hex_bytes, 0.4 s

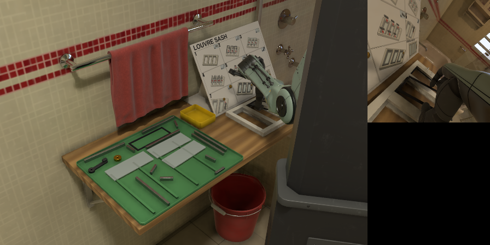R 329 786 1318, 10 99 5, 75 -11 65, 31, tips 20 22 132, 21 90 135, 8 54 78, -14 51 69. Base. Camera 832, 0 55 84, 100 0 0

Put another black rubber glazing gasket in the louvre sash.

80C7EB8587DC81C7F9C37800800800800800800800800800800800800800800800
